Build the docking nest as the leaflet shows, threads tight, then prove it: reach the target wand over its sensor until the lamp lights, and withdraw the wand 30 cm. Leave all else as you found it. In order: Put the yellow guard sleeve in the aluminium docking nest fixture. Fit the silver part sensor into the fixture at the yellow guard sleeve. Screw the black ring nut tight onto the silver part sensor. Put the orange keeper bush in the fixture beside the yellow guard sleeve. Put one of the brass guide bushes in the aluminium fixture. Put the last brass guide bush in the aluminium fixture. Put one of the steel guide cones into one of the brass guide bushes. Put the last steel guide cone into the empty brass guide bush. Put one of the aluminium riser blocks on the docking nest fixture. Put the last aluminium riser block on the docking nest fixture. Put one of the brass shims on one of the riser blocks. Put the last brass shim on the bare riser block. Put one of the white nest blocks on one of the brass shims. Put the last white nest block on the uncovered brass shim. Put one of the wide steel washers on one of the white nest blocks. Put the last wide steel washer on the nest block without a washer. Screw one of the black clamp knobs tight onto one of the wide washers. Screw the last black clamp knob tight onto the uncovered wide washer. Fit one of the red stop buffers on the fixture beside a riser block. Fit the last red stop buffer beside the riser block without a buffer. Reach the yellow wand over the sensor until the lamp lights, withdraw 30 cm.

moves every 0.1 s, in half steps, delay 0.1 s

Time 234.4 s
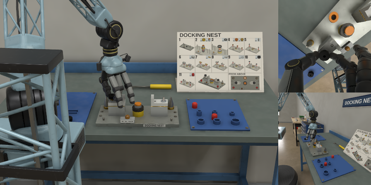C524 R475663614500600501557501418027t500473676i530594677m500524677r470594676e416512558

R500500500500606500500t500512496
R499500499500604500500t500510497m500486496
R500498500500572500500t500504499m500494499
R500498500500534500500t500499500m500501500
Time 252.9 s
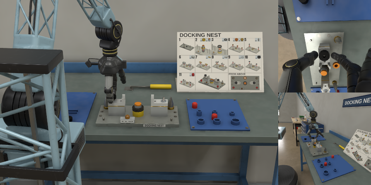C524 R475664614500600500503500600039t500468676i530625657m500530678r470624657e436508549

R499500499500402500500
R499498499500402500500
R500500500500402500500
R500500500500402500500
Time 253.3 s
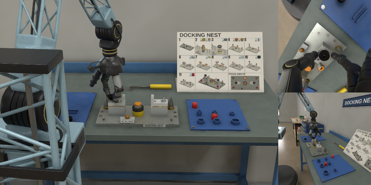C524 R474664614500600500439500579039t500468676i530625657m500530678r470624657e440508547

R499500499499402501500
R500500500499402501500e515500495
R501500499500404500500
R500500500500402500500t500499500
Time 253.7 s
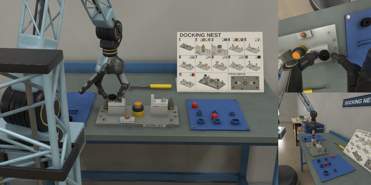C524 R474664614500600500402500522039t500468676i530625657m500530678r470624657e444508545

R501500499500402500500
R501500499500402500500
R500500500500402500500
R500500500500402500500
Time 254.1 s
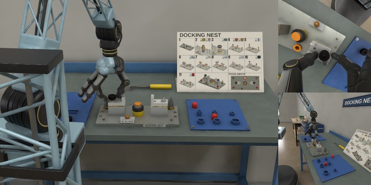C524 R474664614501600500415501447039t500468676i530625657m500530678r470624657e449508543

R500502500499424501500t500503500m500497500
R501500499499460501500t500507500m500493500
Rt500510500m500490500
Rt500504499i500499501m500495499r500499501
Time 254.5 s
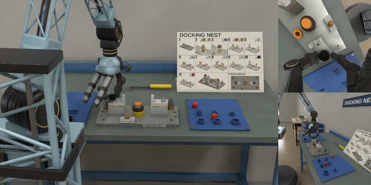C524 R475664614500600499439499421030t500472676i530625657m500525678r470624657e451508542

Rt500512496i500497503m500482493r500496504
Rt500523490i500493506m500466483r500493505
Rt500529486i500491508m500458477r500492506
Ri500492507m500459478r500492506
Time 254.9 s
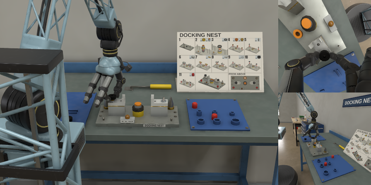C524 R475664614500600499439499421026t500474675i530621661m500523677r470619661e451508542

Rt500530487i500492506m500457478r500492505
Ri500492505r500492505
Ri500494504r500492505
Ri500493504r500493504
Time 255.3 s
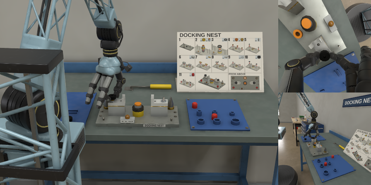C524 R475664614500600499439499421026t500474675i530610669m500523677r470610667e452508542

Ri500492505r500494504
R499498499501506499500r500494504
R499498499501538499500i500494503r500495503
R497498500500574500500r500493504
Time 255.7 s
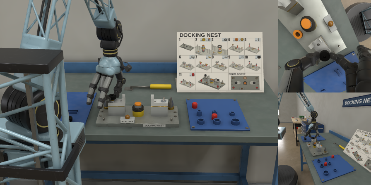C524 R475664614501600499436500423026t500474675i530602673m500523677r470603672e451508542

R499498501500594500500r500493504
R499498501500598500500i500497501r500494503
R499498501501598499500
R499498501501598499500i500496502
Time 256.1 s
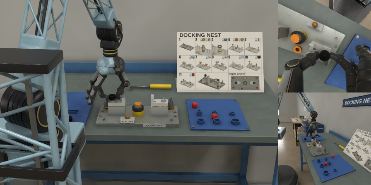C524 R475664614500600499401500485026t500474675i530597675m500523677r470595676e447508544

R499498501500598500500
R499498501500598500500
R500498503500598500500
R500498503501598499500
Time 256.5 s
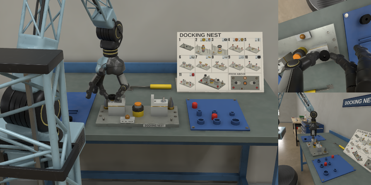C524 R474664614500600500410500544026t500474675i530595676m500523677r470594676e444508545

R500498503500596500500
R501498501500598500500e472500513
R501498501500598500500
R501498501499598499500
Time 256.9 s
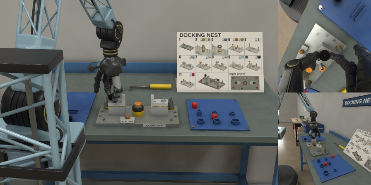C524 R474664614499600500467499594026t500474675i530595677m500523677r470594676e438508548

R501498501499596499500
R501498501500598500500
R501498501501598499500
R501498501500598500500
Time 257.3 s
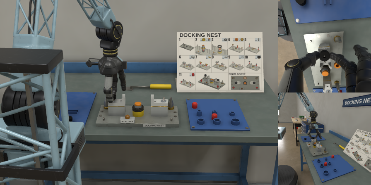C524 R475664614500600501534499594026t500474675i530595677m500523677r470594676e434508550

R501498501500598500500
R503498500500598500500
R503498500500592500500
R503498500500576500500
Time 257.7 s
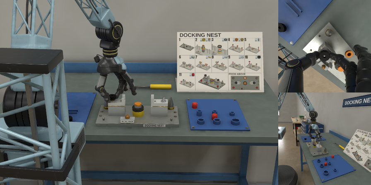C524 R475664614500600501581499559026t500474675i530595677m500523677r470594676e430509552

R503498500500562500500
R501498499500554500500
R501500499500554500500
R501498499500554500500
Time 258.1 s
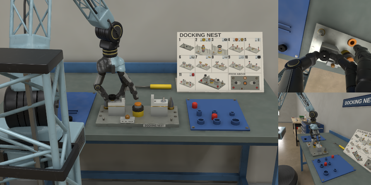C524 R475664614500600501598499519026t500474675i530595677m500523677r470594676e427509553

R501498499500554500500
R500498500499554501500
R500498500499550501500
R500498500500538500500
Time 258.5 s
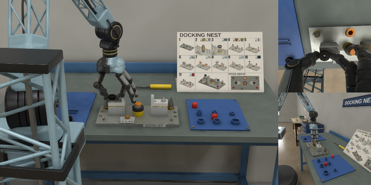C524 R475664614500600501599500483026t500474675i530595677m500523677r470594676e424510555

R501498499500528500500
R501498499500522500500
R501500501500520500500
R500498500500520500500
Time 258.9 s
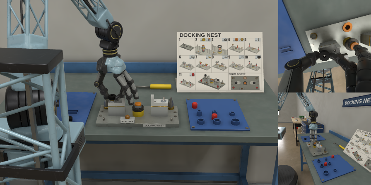C524 R475664614501600501594500465026t500474675i530595677m500523677r470594676e422510556

R501498499500520500500
R501500499500522500500
R501500499500522500500
R500500500500520500500
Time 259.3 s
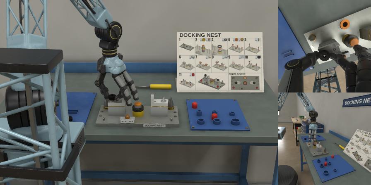C524 R475664614501600500589499455026t500474675i530595677m500523677r470594676e420511556

R501498499500520503500
R501498499500522503500e489504506
R501500499500526500500
R500500500500500500500
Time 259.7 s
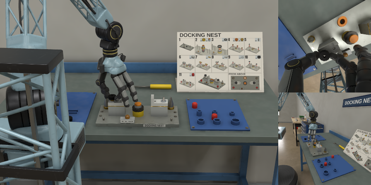C524 R475664614500600500583500444026t500474675i530595677m500523677r470594676e419511557

hold
hold
hold
hold
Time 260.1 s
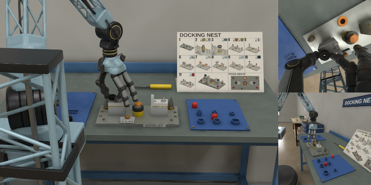C524 R474664614500600500584500446026t500474675i530595677m500523677r470594676e419511557

Rt500529487m500459479
Rt500515495m500479492
Rt500499500m500499500
Rm500501500
hold
Rt500500499
R500500500t500499500m500501500
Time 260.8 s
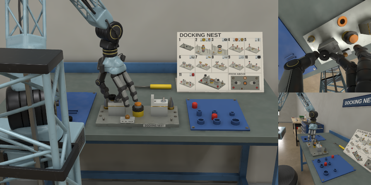C524 R475664614500600500584500445031t500471676i530595677m500526678r470594676e419511557

Rt500495500i500504498m500505500r500504498
Rt500494500i500516491m500507500r500515492
Ri500521488m500508500r500520489
Rt500498500i500520487m500508501r500520488
R501490499i500514490m500508501r500516488
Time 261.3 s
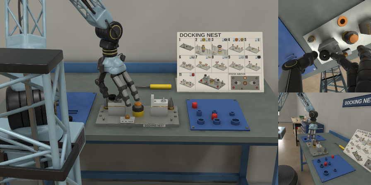C524 R474664614500600500584500445039t500466676i530612667m500528677r470610668e418511557

R501472499i500506495m500508501r500511491
R493460496500492500500i500505496m500507501
R474460493500482500500i500505495m500501501r500504497
R447470485500464500500i500504496m500497500
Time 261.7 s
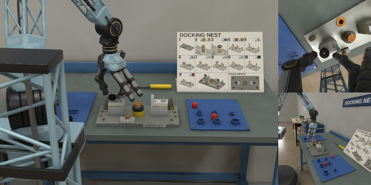C524 R473659613500600500585500448047t500466676i530621660m500536678r470623658e418508550

R418482475500446500500i500503497m500496500
R398494468499432501500i500505496
R389506465499426501500m500498500
R390520467499426501500
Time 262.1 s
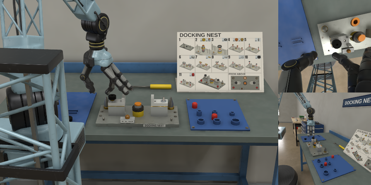C524 R457656608500600501599500484044t500466676i530623659m500533678r470625657e418503536

R393532467499428501500i500501499
R403548470499434501500
R416564474499444501500
R442568481499460501500
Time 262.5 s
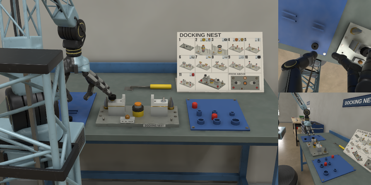C524 R438662603500600500596500528043t500466676i530625657m500532678r470625657e417503534

R467560489500478503500
R488540495
R499518499501500501500
hold
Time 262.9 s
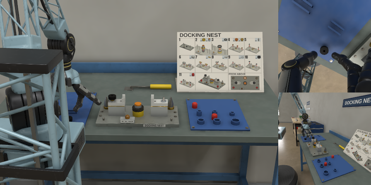C524 R430674600500600500589500546043t500466676i530625657m500532678r470624657e413506543

hold
hold
R500518500
R499534499
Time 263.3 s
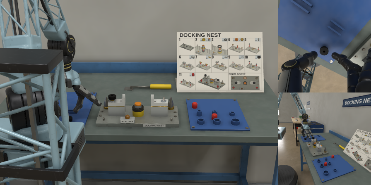C524 R430674600500600500589500546043t500466676i530625657m500532678r470624657e413506543

R500544500500502500500
R501536499
R501522499
hold
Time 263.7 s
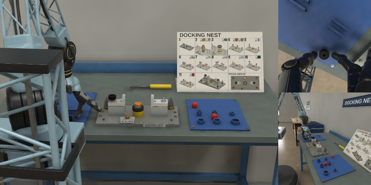C524 R430681600500600500589500545043t500466676i530625657m500532678r470624657e412509551

hold
Rt500501500m500498500
Rt500505500m500495500
Rt500508500m500491500
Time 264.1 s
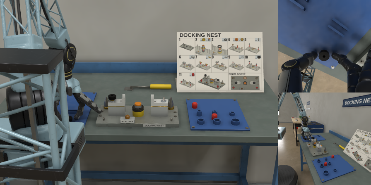C524 R430682600500600500589500545043t500466676i530625657m500532678r470624657e412509552

Rt500511500m500489500
Rt500502500i500499501m500497499
Rt500505499i500496503m500491497r500498502
Rt500509496i500493506m500483493r500494505
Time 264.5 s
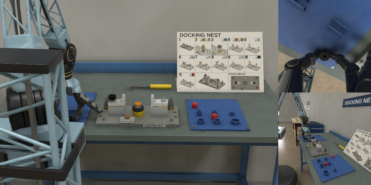C524 R430682600500600500589500545030t500472676i530625657m500525679r470624657e412509552

Rt500512496i500493506m500480493r500491507
Ri500492506m500482493r500492507
Rt500513496i500492506m500480493r500492506
Ri500492506r500492506
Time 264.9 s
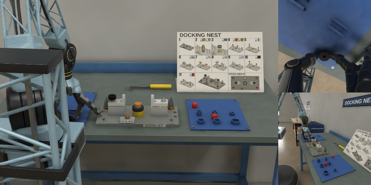C524 R430682600500600500589500545028t500473675i530617663m500524677r470617664e412509552

Ri500492505r500492505
Ri500492505r500492505
Ri500493504r500493504
R500490500i500492504r500493504
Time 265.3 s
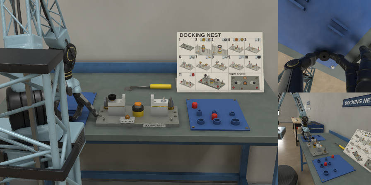C524 R430682600500600500589500545027t500473675i530607670m500523677r470607670e412509552

R500474500
R503448500500498500500i500494503r500495502
R508424500500494500500i500494503r500496502
R520408502500484500500
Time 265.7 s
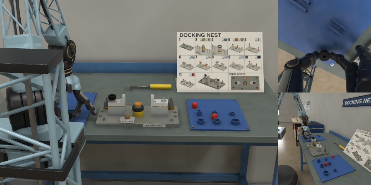C524 R430677600500600500589500546027t500473675i530599674m500523677r470600674e413507547

R539404505500472500500r500496502
R559412509499456499500
R579424511499442499500
R589442512499434499500
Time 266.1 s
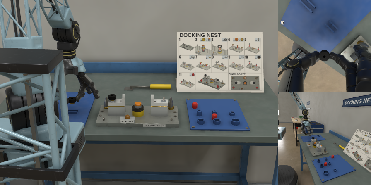C524 R437659601500600501579500561027t500473675i530595676m500523677r470596676e420501528

R590460510497432500500
R587472511499434499500
R583480512499436499500
R583486509499438499500
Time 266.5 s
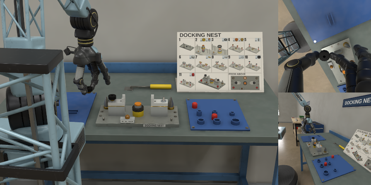C524 R454650603499600500543500590027t500473675i530595676m500523677r470595676e425500525

R581492511499438499500
R581494511500438497500
R581496508501436499500
R583502509500436500500
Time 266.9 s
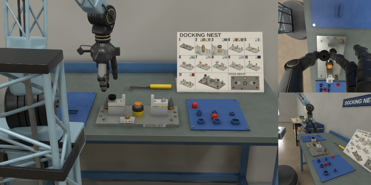C524 R473647605500600500496500600027t500473675i530595676m500523677r470595676e429502532

R586504512500436500500
R584508511500436497500
R586508509500434497500e527516545
R588510509500434497500
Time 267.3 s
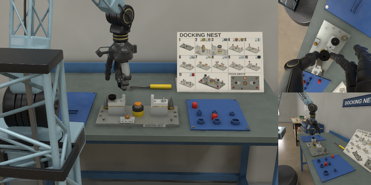C524 R487648607500600500457500590027t500473675i530595676m500523677r470595676e433504538

R589514512500434500500
R591516509500432500500
R591518509501430499500
R590520510501430499500
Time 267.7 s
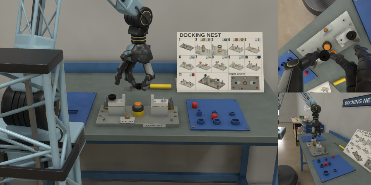C524 R505650609500600499421500561027t500473675i530595676m500523677r470595676e441508548

R587522511501432499500
R577522510501442499500
R560522508501454499500
R539520505501470499500
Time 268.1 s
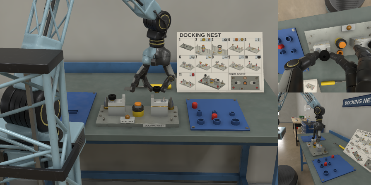C524 R523655611500600499402500519027t500473675i530595676m500523677r470595676e453513554

R521520500501484499500
R507512501501494499500m500481494
R500504500
hold
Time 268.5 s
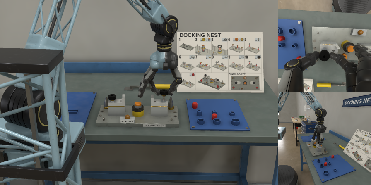C524 R528659612501600500400501504027t500473675i530595676m500524677r470595676e459516556

hold
hold
R500502500
R500506500e499504510
R500510500
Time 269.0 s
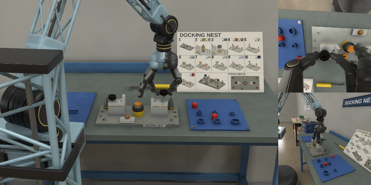C524 R528659612501600500400501504027t500473675i530595676m500524678r470595676e458516556

R500510500
R501510499500502500500
R501510499
R500512500
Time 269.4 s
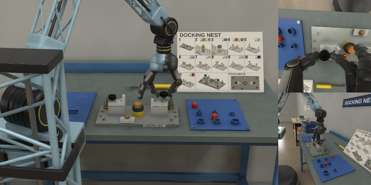C524 R528661612501600500400501505027t500473675i530595676m500524678r470595676e459516558

R500512500
R500508500
hold
hold
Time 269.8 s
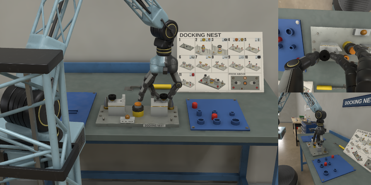C524 R528663612501600500400501505027t500473675i530595676m500524678r470595676e460517559

R500500500500506500500
R500500500500540500500
R500500500500576500500
R500500500500598500500
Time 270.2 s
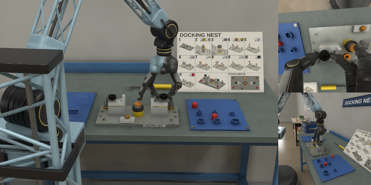C524 R528663612501600500403501522027t500473675i530595676m500524678r470595676e459517559

R500502500500604500500e469512534
R501502501500604500500
R501500501499604499500
R500500500499602499500
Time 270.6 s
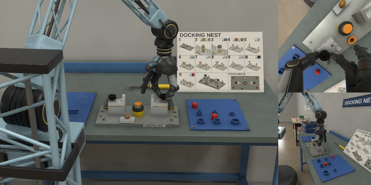C524 R528663612500600500441500581027t500473675i530595676m500524678r470595676e453519565

R500502500500602500500e470516537
R500500500500602500500
R500500500500604500500
R501502499500604500500
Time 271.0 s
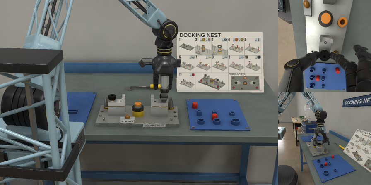C524 R528663612500600500510500600027t500473675i530595676m500524678r470595676e447522572

R501502499500604500500e467524540
R501502499497602500500
R500500500497602500500
R501502499500602500500
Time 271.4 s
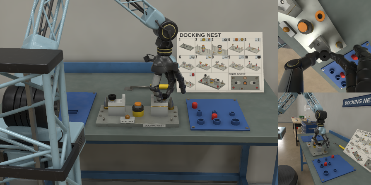C524 R528663612500600500579501561027t500473675i530595676m500524678r470595676e439528581

R500502497500604500500e467530540
R500500497500604500500
R499502499500602500500e464538546
R499500499500602500500
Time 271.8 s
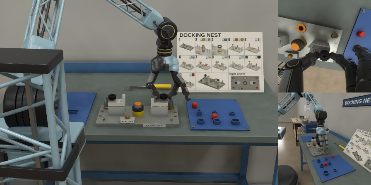C524 R529663612500600500600500502027t500473675i530595676m500524678r470595676e434532587

R499502499500602500500
R500502497500602500500e470544540
R500502497500600500500
R499502499499598501500
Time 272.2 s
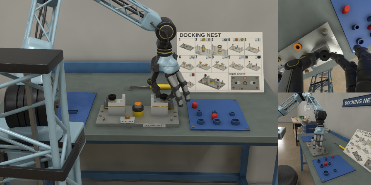C524 R529663612500600501577501436027t500473675i530595676m500524678r470595676e428540595

R499500499499598501500e474548538
R499502499500598500500
R499502499500596500500
R499502499500594500500e481548534
